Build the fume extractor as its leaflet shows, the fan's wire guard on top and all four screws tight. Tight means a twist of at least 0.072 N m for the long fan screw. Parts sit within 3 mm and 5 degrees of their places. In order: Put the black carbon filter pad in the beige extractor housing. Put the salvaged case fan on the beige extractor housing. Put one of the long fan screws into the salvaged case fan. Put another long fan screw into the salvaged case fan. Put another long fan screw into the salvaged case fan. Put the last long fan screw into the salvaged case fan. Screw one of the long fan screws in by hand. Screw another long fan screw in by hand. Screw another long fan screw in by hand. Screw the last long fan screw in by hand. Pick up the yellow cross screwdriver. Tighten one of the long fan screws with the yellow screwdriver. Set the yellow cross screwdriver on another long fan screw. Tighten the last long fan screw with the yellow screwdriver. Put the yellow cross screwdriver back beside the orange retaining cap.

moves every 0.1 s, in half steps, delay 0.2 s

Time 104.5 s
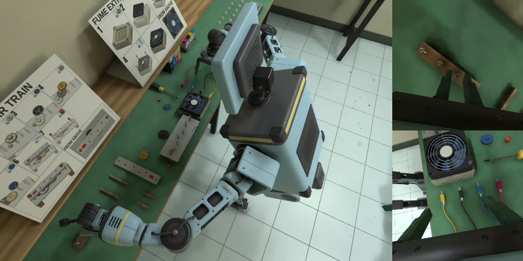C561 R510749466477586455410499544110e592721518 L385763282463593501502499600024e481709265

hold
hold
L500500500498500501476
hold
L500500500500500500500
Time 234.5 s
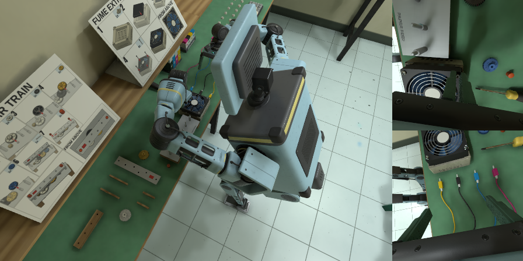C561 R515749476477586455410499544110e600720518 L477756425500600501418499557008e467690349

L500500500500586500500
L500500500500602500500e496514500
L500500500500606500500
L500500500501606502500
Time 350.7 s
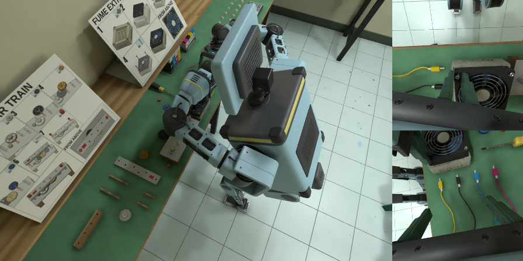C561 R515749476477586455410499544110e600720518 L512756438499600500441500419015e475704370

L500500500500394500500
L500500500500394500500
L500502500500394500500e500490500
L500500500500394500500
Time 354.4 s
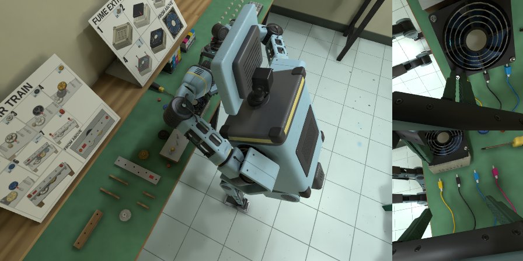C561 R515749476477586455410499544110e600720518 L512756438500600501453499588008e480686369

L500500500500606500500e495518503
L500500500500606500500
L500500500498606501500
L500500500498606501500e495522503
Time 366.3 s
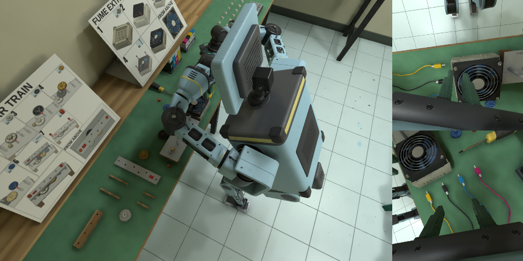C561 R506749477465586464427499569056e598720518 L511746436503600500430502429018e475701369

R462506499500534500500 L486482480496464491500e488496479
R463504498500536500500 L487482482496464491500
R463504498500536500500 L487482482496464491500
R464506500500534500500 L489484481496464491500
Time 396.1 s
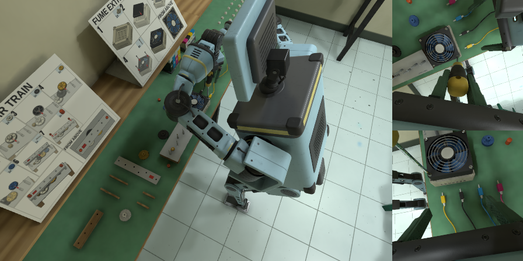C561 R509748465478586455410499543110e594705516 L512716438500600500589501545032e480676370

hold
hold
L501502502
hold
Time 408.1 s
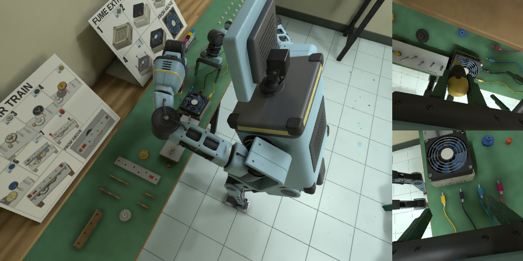C561 R509748465478586455410499543110e594706516 L477716426500600500537500593032e470673350

L498506501500540500500
L500506500498542501500
L500506500500542500500
L500506500500542500500
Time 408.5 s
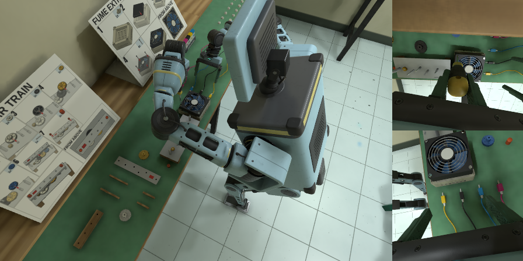C561 R509749465478586455410499543110e594706516 L477716426500600500562500579032e470675351

L500508500500542500500e499502498
L500508500500540500500
L500508500500528500500
hold
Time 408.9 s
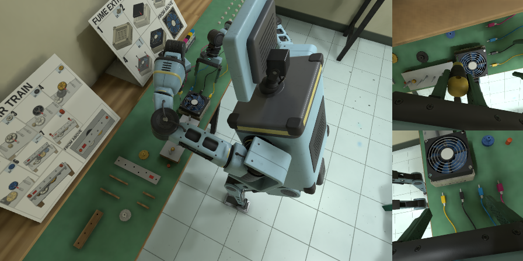C561 R509748465478586455410499543110e594705516 L477716426500600500579500561032e470675351

hold
L499508503498496501500
L499508503498490501500
L498506501500488500500
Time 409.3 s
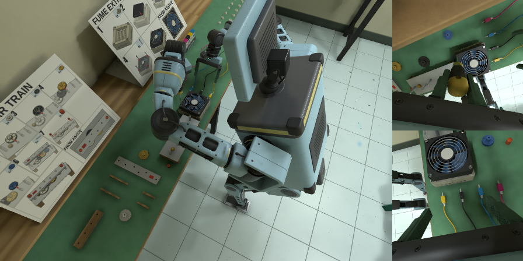C561 R509749465478586455410499543110e594705516 L477716426500600501587500549032e470675350

L499504498500490500500
L499502498
L500498500500498500500
L498494501
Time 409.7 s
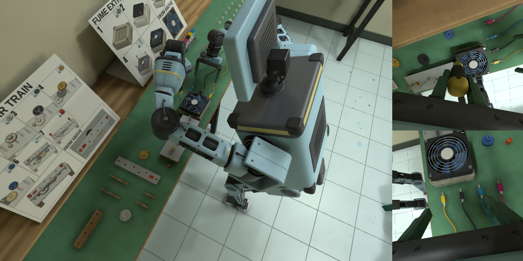C561 R509749465478586455410499543110e594705516 L477716427500600500584500554032e470675351

L500490500
L500492500
hold
hold
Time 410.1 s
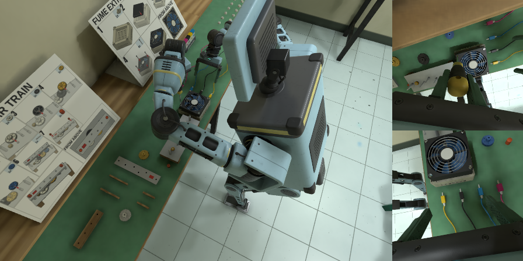C561 R509749465478586455410499543110e594705516 L477715427500600500583500556032e470675351

L501492502
L503486505500498500500
L506484513500492500500
L512486521500484500500
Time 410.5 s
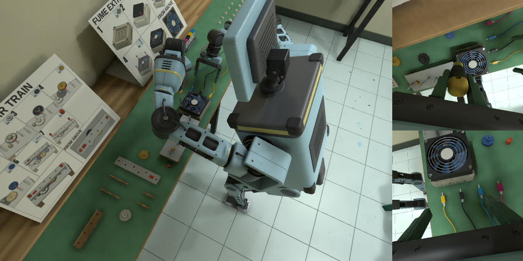C561 R509749465478586455410499543110e594705516 L477714427500600500583500556032e470674351

L517492530500476500500
L519498535500468500500
L518500536500466500500
L518500536503466501500e520488532
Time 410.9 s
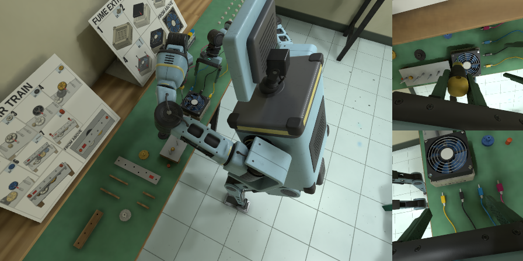C561 R509749465478586455410499543110e594705516 L480712432500600500574500567032e473672356

L518500536503464501500
L519498535500464500500
L520498537500464500500
L519500535500466500500
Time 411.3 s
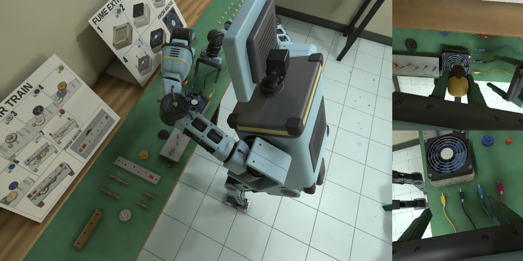C561 R509749465478586455410499543110e594706516 L483712439500600501557500582032e477671363

L518502531500468500500
L513504527500472500500
L510508520502478499500
L506512513502484499500
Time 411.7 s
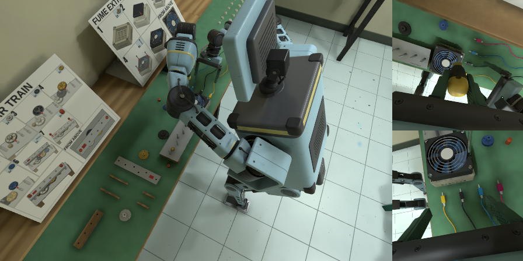C561 R509749465478586455410499543110e594706516 L487712446500600500534500594032e483670370

L504512507500490500500
L503508505500494500500
L502504504500496500500
hold
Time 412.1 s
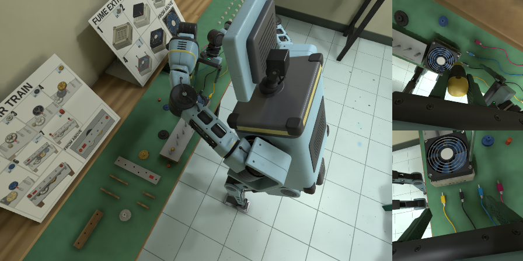C561 R509749465478586455410499543110e594706516 L489714449500600500521500598032e484672373

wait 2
L500502500
L500504500
L499506498
L499506498
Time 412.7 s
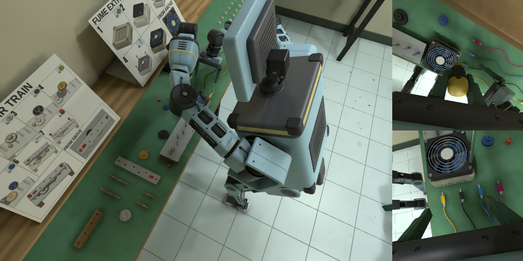C561 R509749465478586455410499543110e594706516 L489715450500600500520500598032e485672373

L500506500
L500506500
L498506501
hold
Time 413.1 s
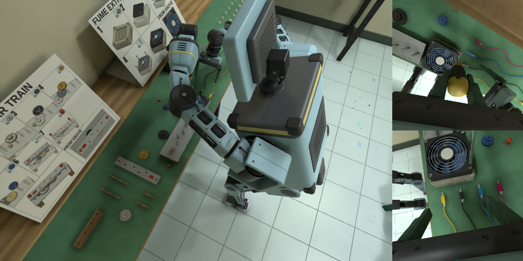C561 R509749465478586455410499543110e594706516 L489716450500600501520499598032e484673373

L500506500
hold
hold
L497506499498494501500
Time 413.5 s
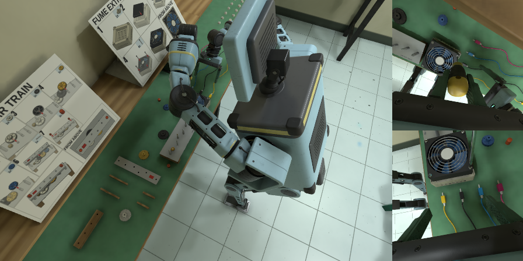C561 R509748465478586455410499543110e594706516 L489716450501600501520499598032e484673373

L497506499498488501500
L499506498498490501500
Le501494497
hold
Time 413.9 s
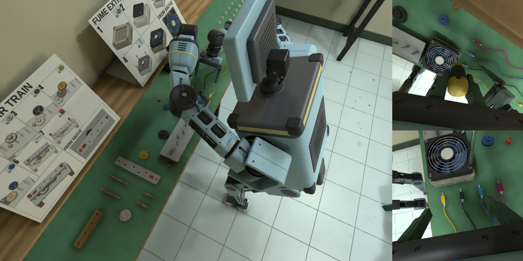C561 R509749465478586455410499543110e594706516 L489716450500600501516499599032e484673373

hold
L498504501498514501500
L498504501498528501500
L500504500498536501500
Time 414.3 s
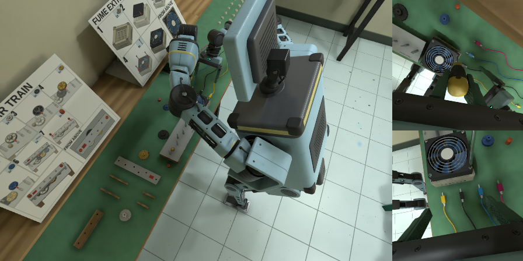C561 R509749465478586455410499543110e594705516 L489716449500600501514499599032e484672373

L500504500499536503500
L500504500499536503500
L498506501500538500500
L498506501500538500500
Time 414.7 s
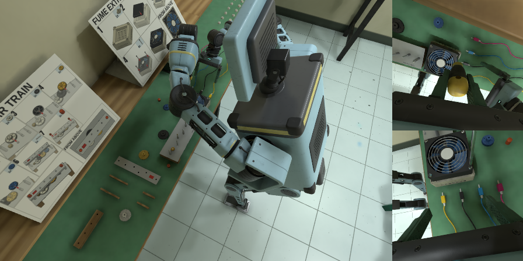C561 R509749465478586455410499543110e594705516 L489716450500600501533499594032e484673373

L498506501500538500500
L500504500499538503500
L500504500499538503500e501500502
L500504500501538502500
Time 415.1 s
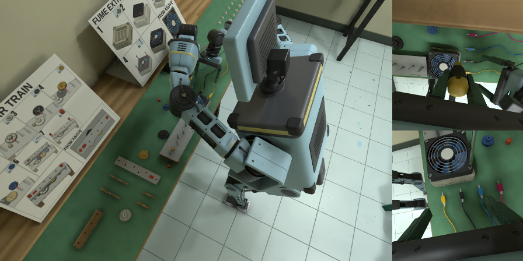C561 R509748465478586455410499543110e594705516 L489716450500600501556499583032e484674373

L498504501500538500500
L498504501500540500500
L501504502500538500500
L501504502501524502500
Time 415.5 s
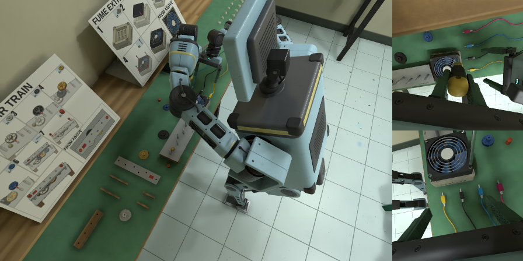C561 R509748465478586455410499543110e594706516 L489716450500600501577499563032e484674373

hold
hold
L500504500500496500500e500492496
L500504500500490500500e500492496
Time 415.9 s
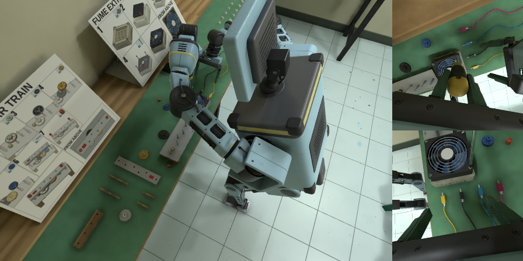C561 R509748465478586455410499543110e594705516 L489716450500600500586500550032e484675374

L500504500500488500500
L500502500500492500500
L500500500500496500500
L500496500
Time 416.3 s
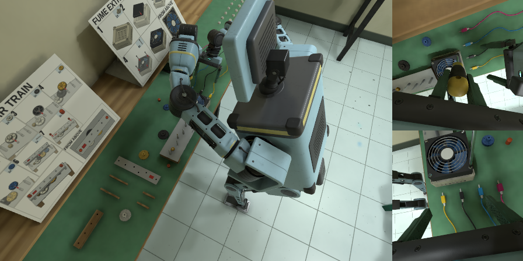C561 R509748465478586455410499543110e594706516 L489716450500600500583500555032e484674373

L501492502
L501488502
L500492500
hold
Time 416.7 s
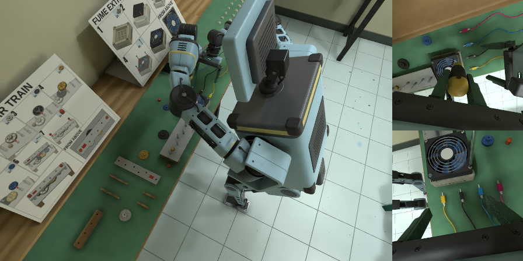C561 R509749465478586455410499543110e594706516 L489716450500600501582500557032e484673373

hold
hold
R501496502498500501500 L504492498
R503490505495500503500 L505482497
R505480511493500504500 L509476496503504501500
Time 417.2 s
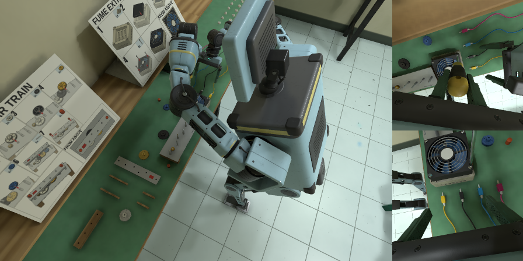C561 R509749465478586455410499543110e594706516 L489715450500600501582500557032e485673374

R506472513489500505500 L513476496507508501500
R505464515487500506500 L513480496516514501500
R505458515487500506500 L513488494521520503500
R507454514486500507500 L513494494525524501500
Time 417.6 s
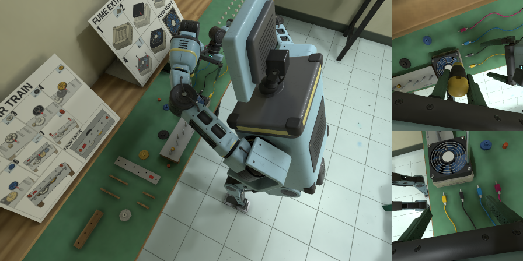C561 R510745467475583450410499543110e597705516 L491710449500600503584499554032e484671372

R506452517486500507500 L513496496527526500500
R506452517485500505500 L515496495528526502500
R506452517483500506500e518484500 L515496495526526503500
R506452517484500508500 L514498497526528503500
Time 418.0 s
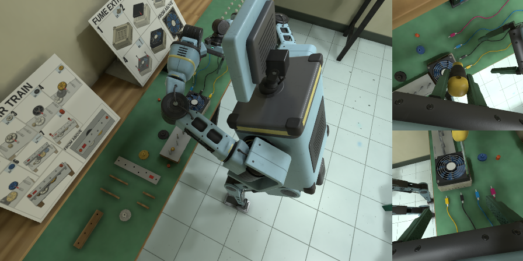C561 R511735471471577442410499543110e602703516 L494709448500598521592492538032e477672363

R505452515486500507500 L514498497528528502500
R503456512487500506500 L513498500528526502500
R501458506487500506500 L512496505528526502500
R499462498489500505500 L512496510526526503500
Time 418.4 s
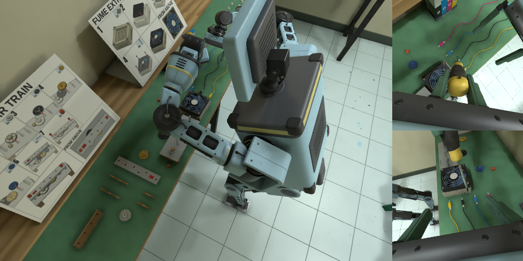C561 R513725474468568434410499543110e606700516 L497708447504592540598488517032e471677354

R497466495489500505500 L511498514526526503500
R496468491491498504500 L513498518528528502500e490534485
R495470489491500504500 L510498520528528502500e490532480
R494470487491500504500 L509498518528526502500e493536486
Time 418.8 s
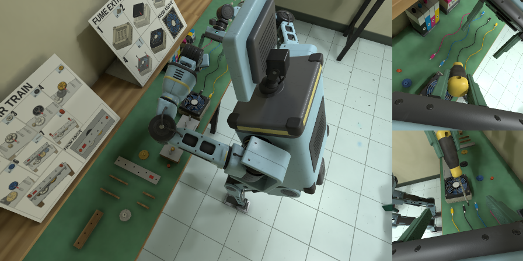C561 R513716474465561429410499544110e607699516 L499707449512582556599489495032e468684349

R494470487491500504500 L511496519528526502500
R494472487491500504500 L511498519528526502500
R495472489491500504500 L509496518526526503500
R497476490493500504500 L507498514521520501500
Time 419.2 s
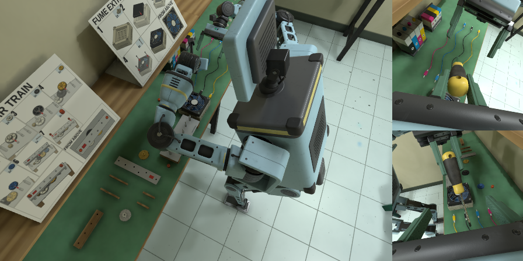C561 R511710472463555425410499543110e606699517 L502707453523570568596494474032e466692346

R496482493495500503500 L507498510516514501500
R498492496 L505500506509508500500
hold
hold
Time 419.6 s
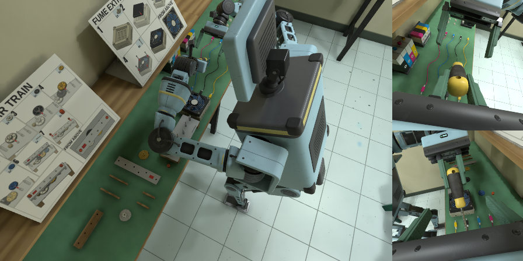C561 R511704470462550422410499543110e605699517 L503706456533559574591501459032e466699345

hold
R496504493500500500460
R492510484500500500460
R488516475500500500460
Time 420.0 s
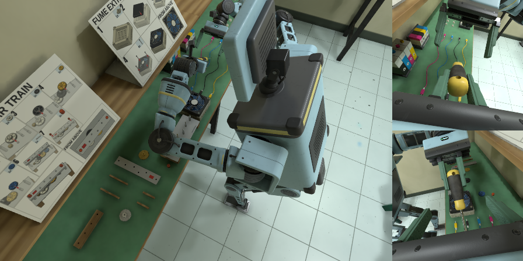C561 R510704470462550422410499544110e605699517 L504706457534558574591501458032e466700346

R484520472500500500460
R483520470500500500462e482502500
R483518470
R487512478500500500500
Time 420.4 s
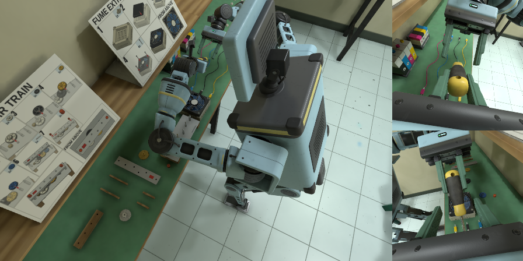C561 R508708464462550422410499543058e603701517 L504706457534558574591501458032e466700346

R491508487
R496504493
hold
hold
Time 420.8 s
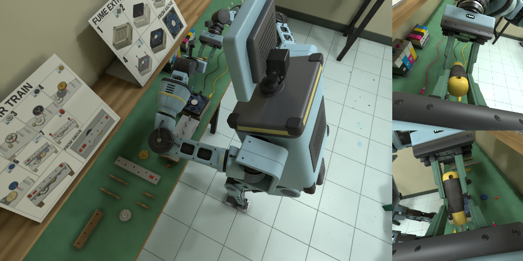C561 R505710460462550422410499543042e600702517 L504706457534558574591501458032e466700346

hold
hold
hold
R501500502
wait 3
R500500500500500500460
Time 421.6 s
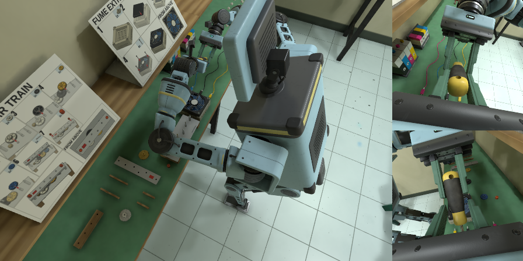C561 R505710460462550422410499543042e600702517 L504706457534558574591501458032e466700346

R500500500500500500460
R500500500500500500465
hold
hold
hold
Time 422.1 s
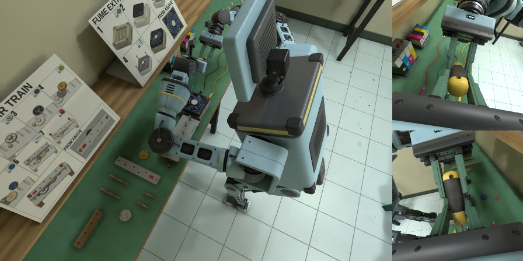C561 R505710460462550422410499543030e600702517 L504706457534558574591501458032e466700346

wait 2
L500500500501502502540
L500500500501502502540
L502500499500500500540
L500500500500500500540
L500500500500500500540
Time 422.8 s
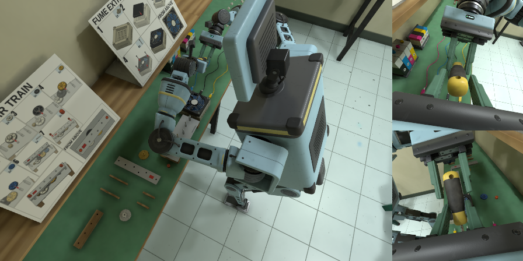C561 R505710460462550422410499543030e600702517 L504706457534558574590502457054e466700346

L500500500500500500535
hold
hold
hold
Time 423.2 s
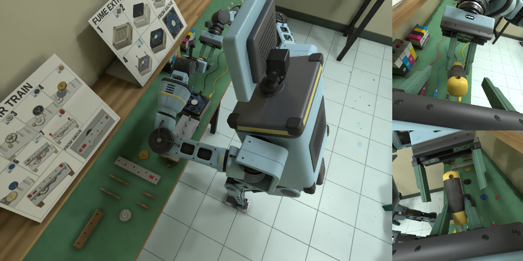C561 R505710460462550422410499543030e600702517 L504706457534558574590501457109e466700346

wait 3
L497496495
L494490487
L490480476
L486474467
L481470460
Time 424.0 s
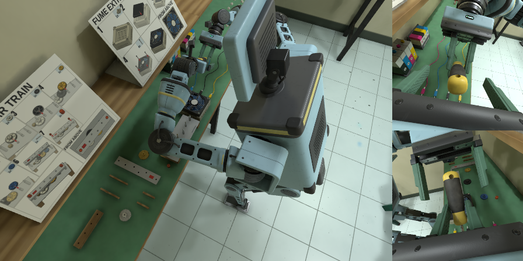C561 R505710460462550422410499543030e600702517 L503706455534558574590501457109e466700345

L482470458
L482472453
L483476446
L484482436e492490442
